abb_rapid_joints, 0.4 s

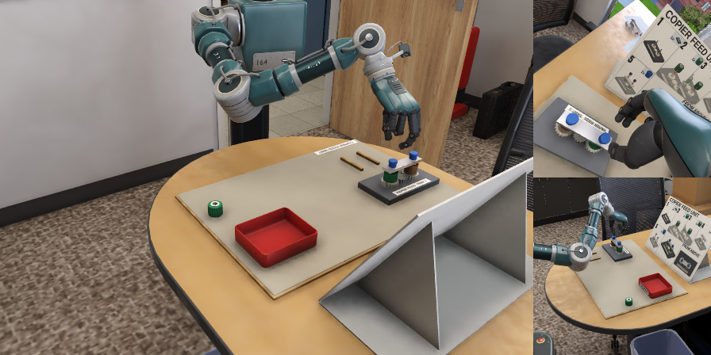R joints 72 4 -59 84 38 -92 47, 605 137 143, 0 0 -100, 96 27 0, 32, tips 15 23 124, 23 70 126, 6 70 125, -10 40 66, -21 39 60. Torso joints 531. Base. Camera 1387 -448 566, -82 29 -49, 32 95 1
MoveAbsJ [72.5,3.9,-58.7,84.1,37.8,-92.2,46.8], vmax, fine, tool0;
g_MoveTo 31.6;
Set_thumb [14.8,23.5,124.3];
Set_index [23.3,70.1,125.8];
Set_middle [6.4,69.9,125.2];
Set_ring [-9.9,40.0,66.2];
Set_little [-21.3,39.0,60.1];
Set_torso [530.7];
Set_base [0.0,0.0,0.0];

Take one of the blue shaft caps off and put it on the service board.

MoveAbsJ [67.6,5.3,-60.8,85.0,34.5,-88.2,47.4], vmax, fine, tool0;
g_MoveTo 32.0;
Set_thumb [14.6,22.9,124.5];
Set_index [23.2,70.2,125.8];
Set_middle [6.4,70.1,125.3];
Set_ring [-10.0,40.0,65.3];
Set_little [-21.0,39.0,60.2];
Set_base [0.0,-0.1,0.0];
